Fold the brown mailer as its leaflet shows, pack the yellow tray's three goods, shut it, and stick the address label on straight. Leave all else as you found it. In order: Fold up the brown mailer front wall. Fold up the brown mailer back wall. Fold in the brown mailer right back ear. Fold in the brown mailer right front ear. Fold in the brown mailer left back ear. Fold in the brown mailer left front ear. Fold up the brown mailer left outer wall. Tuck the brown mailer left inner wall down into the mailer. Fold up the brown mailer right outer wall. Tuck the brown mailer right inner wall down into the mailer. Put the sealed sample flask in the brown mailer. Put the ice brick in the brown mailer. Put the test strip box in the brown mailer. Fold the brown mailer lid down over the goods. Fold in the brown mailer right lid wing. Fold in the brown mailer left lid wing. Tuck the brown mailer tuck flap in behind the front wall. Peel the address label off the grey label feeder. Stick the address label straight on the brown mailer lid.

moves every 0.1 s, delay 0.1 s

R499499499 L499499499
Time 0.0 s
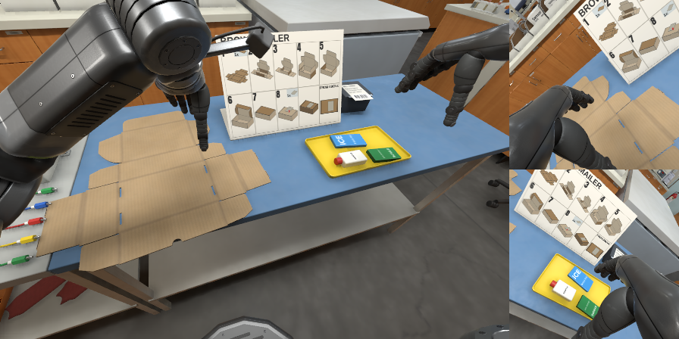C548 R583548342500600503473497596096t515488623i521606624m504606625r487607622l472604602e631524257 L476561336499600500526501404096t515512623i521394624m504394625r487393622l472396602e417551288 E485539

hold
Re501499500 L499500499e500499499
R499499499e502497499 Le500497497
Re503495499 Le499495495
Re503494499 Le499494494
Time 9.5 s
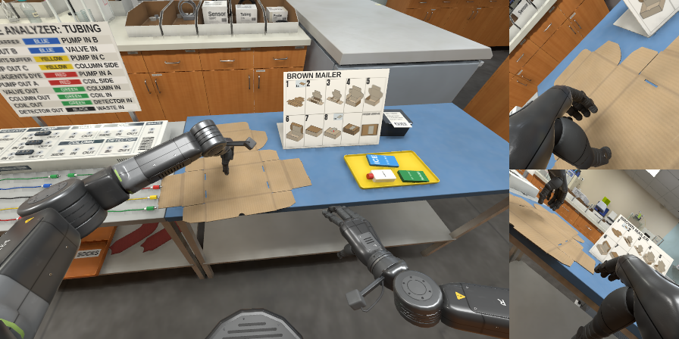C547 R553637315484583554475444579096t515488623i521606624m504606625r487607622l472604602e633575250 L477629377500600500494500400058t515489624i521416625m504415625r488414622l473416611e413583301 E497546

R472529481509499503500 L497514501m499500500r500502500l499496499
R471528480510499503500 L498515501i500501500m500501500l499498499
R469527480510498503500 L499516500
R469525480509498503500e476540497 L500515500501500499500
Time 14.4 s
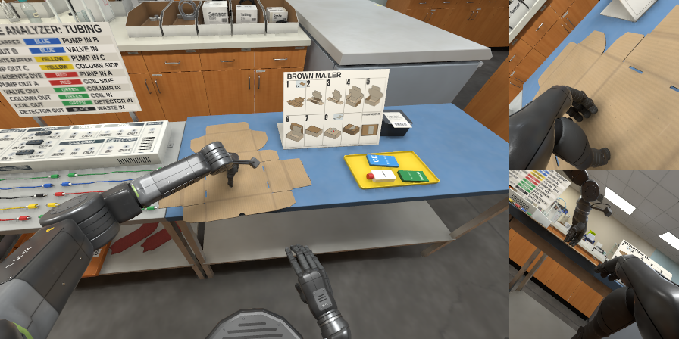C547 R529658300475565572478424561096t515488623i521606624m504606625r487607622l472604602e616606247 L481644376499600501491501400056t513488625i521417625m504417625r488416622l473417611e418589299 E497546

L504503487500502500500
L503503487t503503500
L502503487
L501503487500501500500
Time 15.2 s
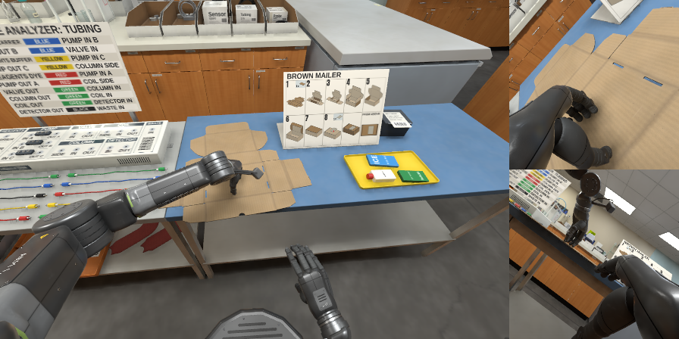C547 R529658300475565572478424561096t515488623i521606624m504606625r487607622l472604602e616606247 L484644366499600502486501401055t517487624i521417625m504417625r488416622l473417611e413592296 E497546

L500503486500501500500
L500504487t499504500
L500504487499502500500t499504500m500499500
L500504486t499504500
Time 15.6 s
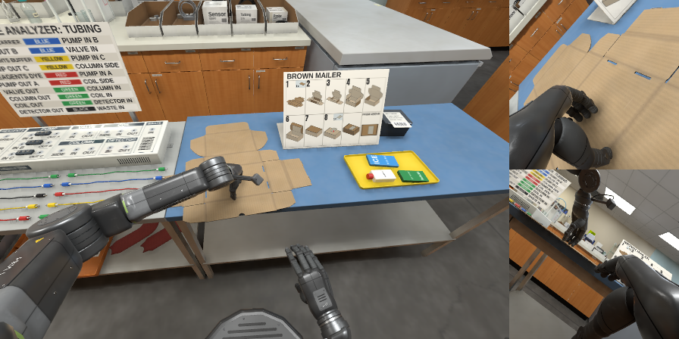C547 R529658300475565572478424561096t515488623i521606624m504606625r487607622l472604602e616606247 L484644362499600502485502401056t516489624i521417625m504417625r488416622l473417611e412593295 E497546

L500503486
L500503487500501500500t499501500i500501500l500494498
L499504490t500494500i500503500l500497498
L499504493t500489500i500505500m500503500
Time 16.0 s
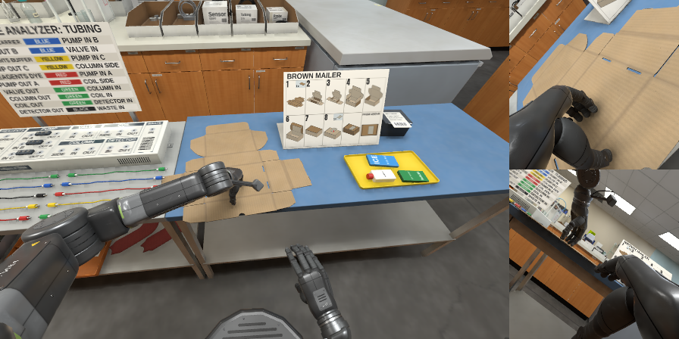C547 R529658300475565572478424561096t515488623i521606624m504606625r487607622l472604602e615606247 L484644357500600502484502401058t515490624i521416625m504416625r488416622l473416611e410594293 E497546

L499504496t500501500i500501500m500501500l499498499
L499504498i500499500
Lt501506500
Lt501507501i500498500l499497498
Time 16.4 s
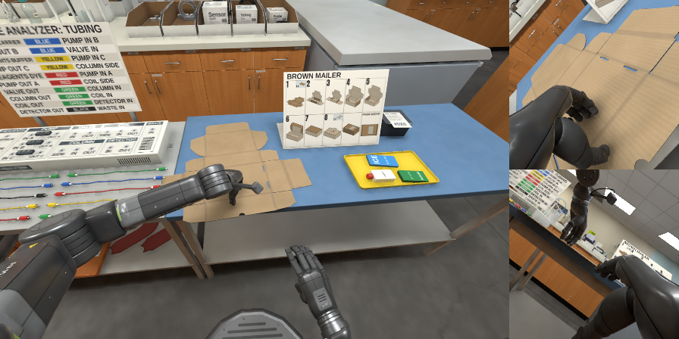C547 R529658300475565572478424561096t515488623i521606624m504606625r487607622l472604602e616606248 L484644356500600501483501401051t514485624i521419625m504418625r488416622l474418611e410594293 E497546

L499499501t501507501i500497500m500499500
L499497502t501509501i500495500m500497500r500498500l499495498
L498494504500501500500i500498500m500499500r500499500l499496498
L496493510500505500500t500506499i500494500m500494500r500494500l499491497
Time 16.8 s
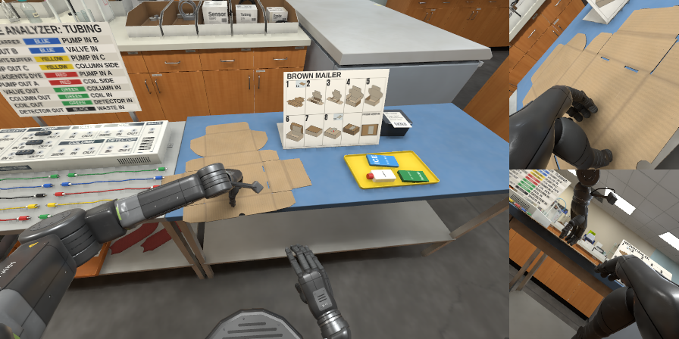C547 R529658300475565572478424561096t515488623i521606624m504606625r487607622l472604602e616606247 L484643356499600501483501401063t515494625i521415625m504416625r488415622l473417611e409593293 E497546

L494495517500510500500t500502499i500496500l499493498
L493497523500514500500t500506500i500491500m500490500r500491500l499489496
L492499525500515500500t500501500i500498500m500497500r500497500l499494498
L492499527501516499500t500505500i500494500m500494500r500494500l500493498
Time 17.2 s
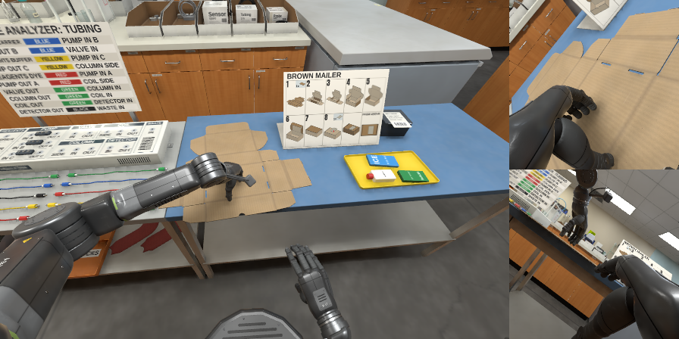C547 R529658300475565572478424561096t515488623i521606624m504606625r487607622l472604602e616606247 L482642364499600501467500406076t515499624i521408626m504408625r488407622l473410609e408589295 E497546

L492499526501516499500t500502500i500497500m500498500r500497500l499494498
L494499524501516499500t500508500i500492500m500492500r500492500l499490496
L495499521501515500500t500503500i500497500m500498500r500498500l500496498
L497503516501511500500t500506500i500495500m500494500r500494500l500495497
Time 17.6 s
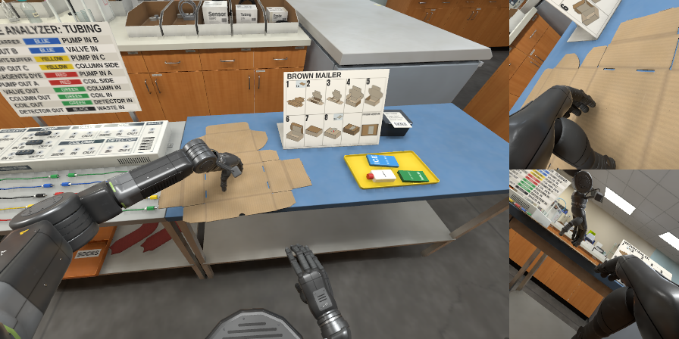C547 R529658300475565572478424561096t515488623i521606624m504606625r487607622l472604602e616606247 L480642373500600501449501414087t515504624i521402626m504403625r488402622l472403606e409586297 E497546

L498506511t500507499i500494499m500492500r500493500l500493496
L499506505i500493498l499494497
Lt500504499i500496499m500495500r500495500l499494497
Ll499496498
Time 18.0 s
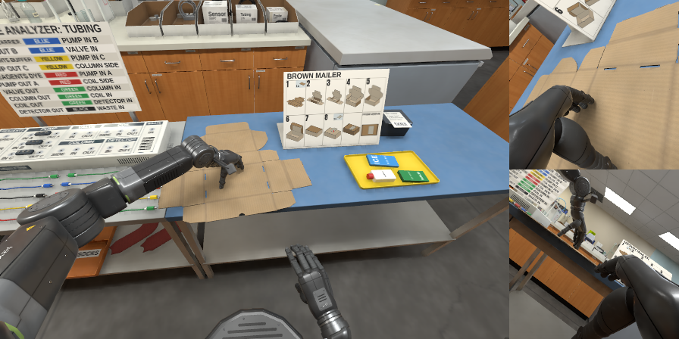C547 R529658300475565572478424561096t515488623i521606624m504606625r487607622l472604602e616606247 L479644377500600502443502418096t515511623i521395624m504394625r488394622l472399604e412585299 E497546

hold
hold
L499500500
L499502500
L500504500
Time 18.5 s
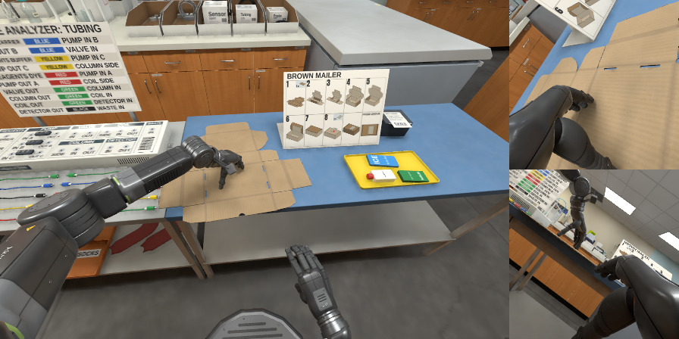C547 R529658300475565572478424561096t515488623i521606624m504606625r487607622l472604602e616606247 L479644377500600502444502417096t515512623i521394624m504394625r488393622l472396602e412585299 E497546

L500505499
L500506499
hold
hold
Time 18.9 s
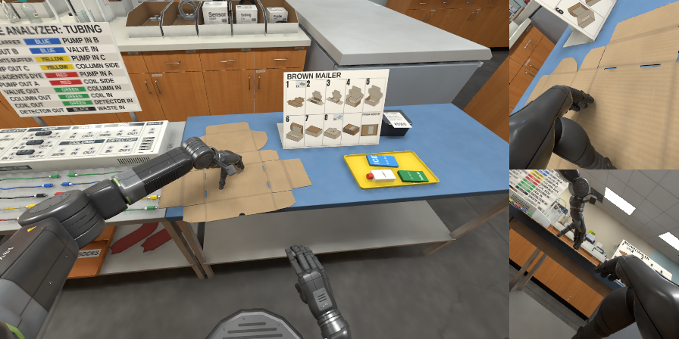C547 R529658300475565572478424561096t515488623i521606624m504606625r487607622l472604602e616606248 L479644377501600504444503417096t515513623i521394624m504394625r488393622l472396602e412586299 E497546

hold
L501505499
L503505497498501500500m501498500
L505505496
L507504494
L509504494m502499501
L508504494
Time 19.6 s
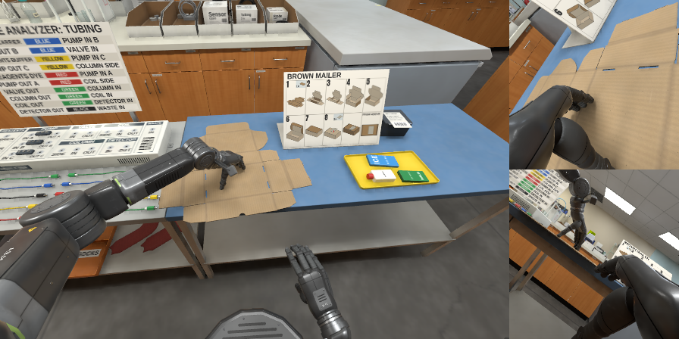C547 R529658300475565572478424561096t515488623i521606624m504606625r487607622l472604602e616606247 L481644376501600503443503418096t513513623i521394624m503392624r488393622l472396602e412586299 E497546

L508504494499501500500t503498501m501502502
L507504494
L507504495498502501500m501504501
L504504496498501501500t503498501
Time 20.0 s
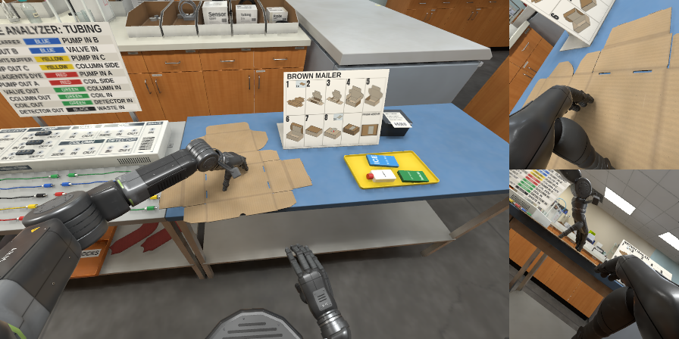C547 R529658300475565572478424561096t515488623i521606624m504606625r487607622l472604602e616606247 L484644375501600503443504418096t514513623i521394624m504391625r488393622l472396602e413587299 E497546

Lt503498501m502505501
hold
Lm502505501
R499500500 Lm502506501
R493501501
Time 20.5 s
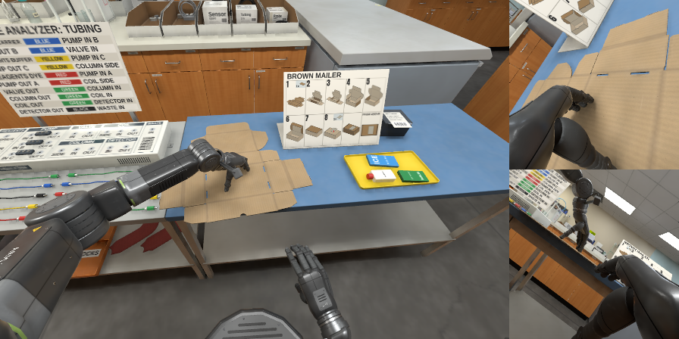C547 R529658300475565572478424561096t515488623i521606624m504606625r487607622l472604602e616606247 L484644374501600503442503418096t515512623i521394624m504391625r488393622l472396602e413587299 E497546

R484503502501501500500
R473506504502501501500 Lm502506501
R465509506502501501500 Lm502506501
R461510508503501501500 Lm502507501
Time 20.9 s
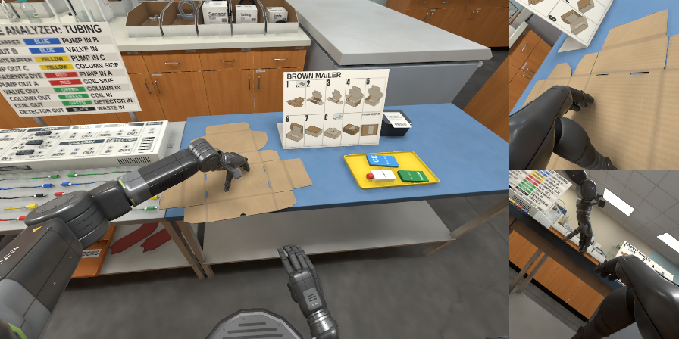C547 R520660302475563573479422560096t515488623i521606624m504606625r487607622l472604602e608613248 L484644374501600503442503419096t515512623i521394624m504392625r488393622l472396602e413587299 E497546

R461509510503502501500 Lm501507501
R462508513503502501500
R463507516503502501500e463520511
R463506520503501501500 Lm500506502
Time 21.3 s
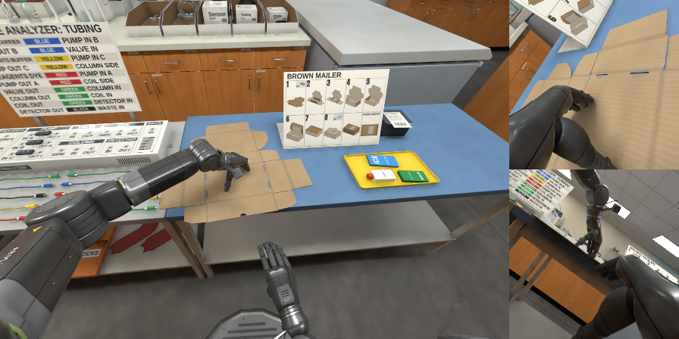C547 R505663307476559577482420557096t515488623i521606624m504606625r487607622l472604602e594622250 L485644374501600503442503419096t515512623i521394624m505393625r488393622l472396602e413587299 E497546

R464505522503501501500
R465503524503502501500
R467502526503502501500
R470500528 Lm500506501
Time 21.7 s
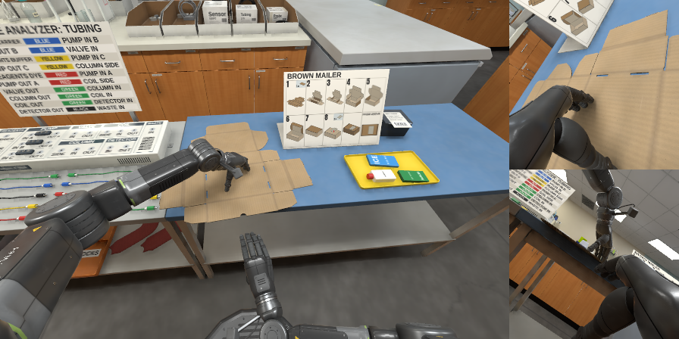C547 R493665314477556580484417554096t515488623i521606624m504606625r487607622l472604602e582627253 L485644374501600503442503419096t516512623i521394624m505394625r488393622l472396602e414587299 E497546

R473498530
R479497526500500500500 Lt501499500
R485497521
R493498513
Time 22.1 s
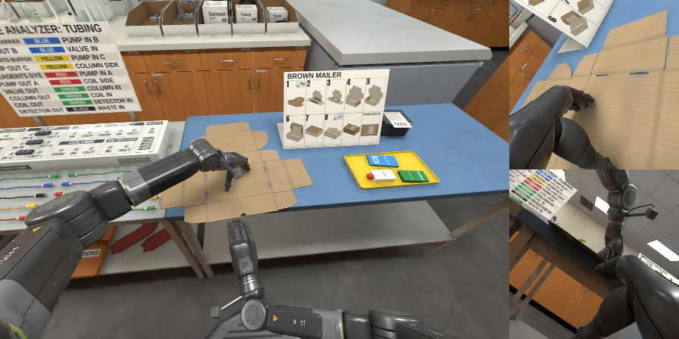C547 R482664326477555580485416553096t515488623i521606624m504606625r487607622l472604602e569629260 L485644374501600503442503419096t516512623i521394624m504394625r488393622l472396602e414587299 E497546

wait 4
Lt500499500m500505501
Rm500502500
R501500500 Lt500498500
hold
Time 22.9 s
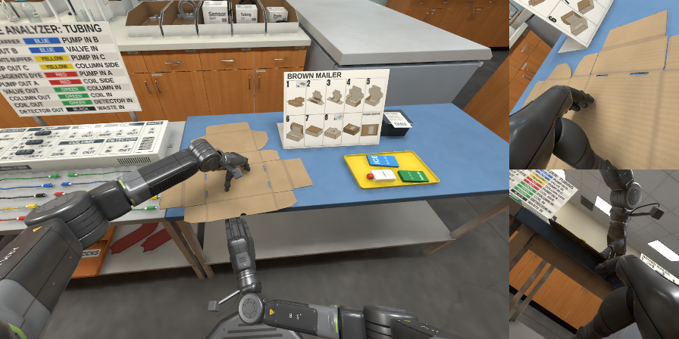C547 R482664328477555580485416553096t515488623i521606624m504606626r487607622l472604602e569628260 L485644374501600503442503419096t516512622i521394624m504394625r488393622l472396602e414587299 E497546

Rm500501499 Lt500497501
Lt500497501
Lt501496501m500505501
hold
Lt500497500
Lt500498500
R501498500
R501495499 Lt500498501
R501492499m499502500
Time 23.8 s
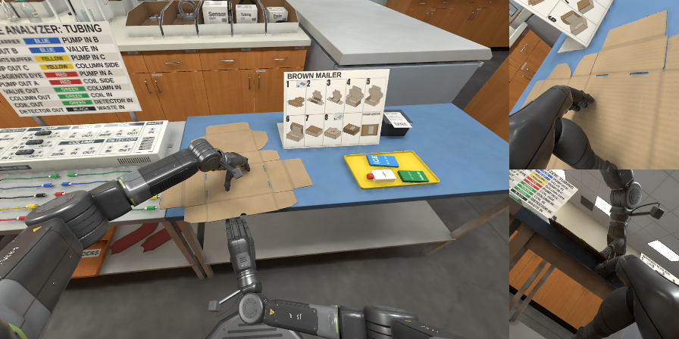C547 R482664328477555580484416553096t515488623i521606624m504606625r487607622l472604602e569628260 L485644374501600503442503419096t516510623i521394624m504394625r488393622l472396602e414587299 E497546

R502489499 Lm499506501
R503486500
R504484500 Lt500498500
R504484501499501500500e508497503
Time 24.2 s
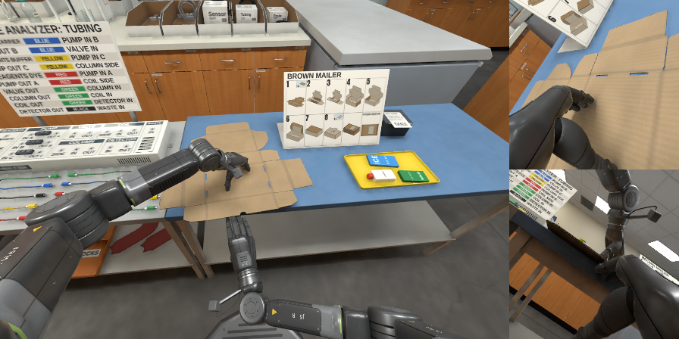C547 R483661327477555580484417553096t515488623i521606624m504605626r487607622l472604602e571628260 L485644374501600503442503419096t515509623i521394624m504394625r488393622l472396602e414587299 E497546

R505485502m499505499 Lm500505501
R506485504499500500500
R507486506498500500500m499507498 Lt500499500m501503501
R508486507497500499500m499508498
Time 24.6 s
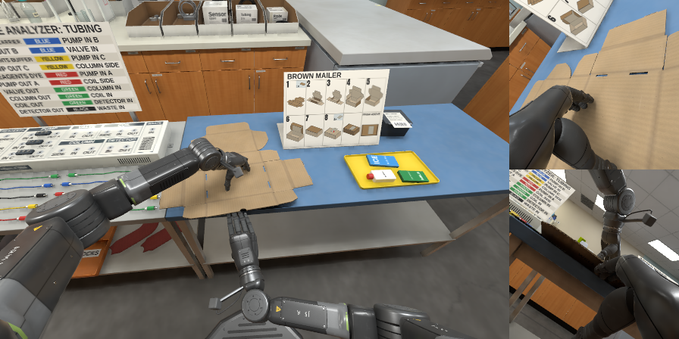C547 R485655328478557579484418554096t515488623i521606624m504603626r487607622l472604602e575627261 L485644374501600502442502419096t516509623i521394624m503395625r488393622l472396602e414587299 E497546

R508486508497501499500
R508487508497500499500m498508498 Lm501503501
R509487509496500500500m498508498
R509488509496500499500
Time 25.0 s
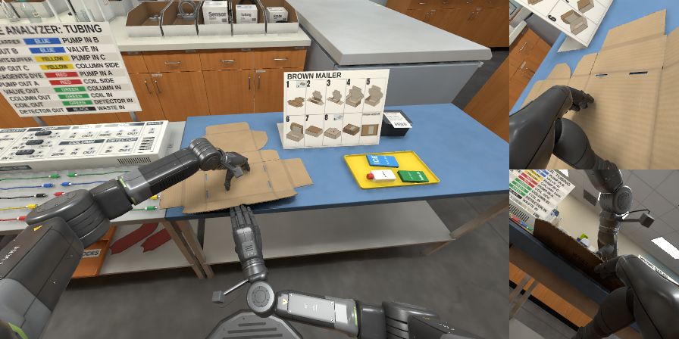C547 R487651330479561577483421558096t515488623i521606624m505605626r487607622l472604602e579626262 L485644374501600502442502418096t516509623i521394624m504395626r488393622l472396602e414587299 E497546

R509488509495501499500m498507498 Lm501502501
R508488509494501499500
R508489510494500499500
R508489511494500498500
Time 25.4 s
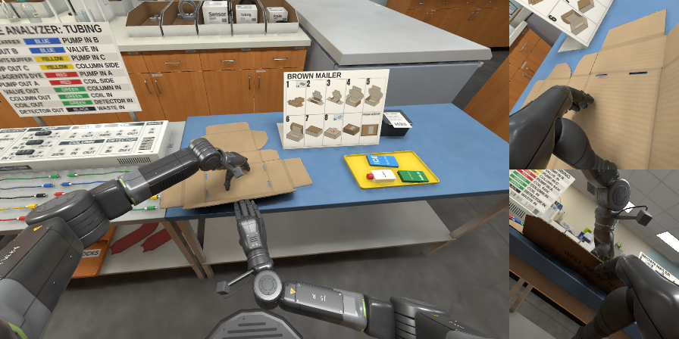C547 R490647333480566572482425564096t515488623i521606624m504606625r487607622l472604602e582624264 L485644374501600502442502418096t516508623i521394624m503394626r488393622l472396602e414587299 E497546

R508490512494500498500
R507489512494500498500m499507498 Lm501503500
R507491513494500498500
R505491513494501499500
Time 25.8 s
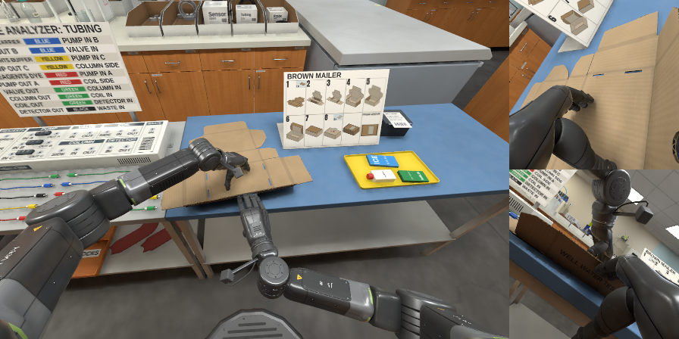C547 R493644336481572567480430569096t515488623i521606624m504606625r487607622l472604602e584622266 L485644374501600503442503419096t516507623i521394624m504394626r488393622l472396602e414587299 E497546

R504492514494501499500 Lm501502500
R503492514494500499500
R502494515495500498500m499507499 Lm500502501
R501495515496500499500
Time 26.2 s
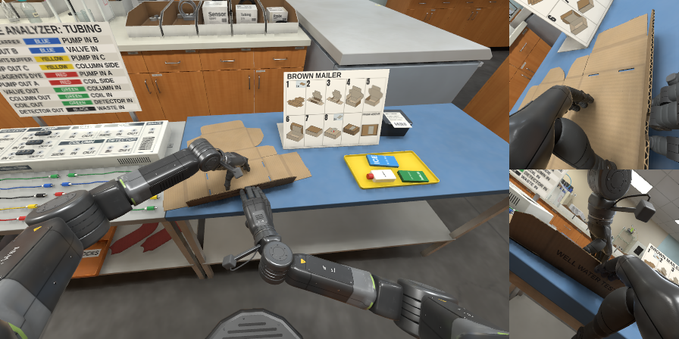C547 R495641341483578560478437575096t515488623i521605624m504606625r487607622l472604602e584620272 L485644374501600502442502419096t515507623i521394624m505394625r488393622l472396602e414587299 E497546

R500498513497500499500
R500499509e499495510 Lt501500500
R500500506
hold
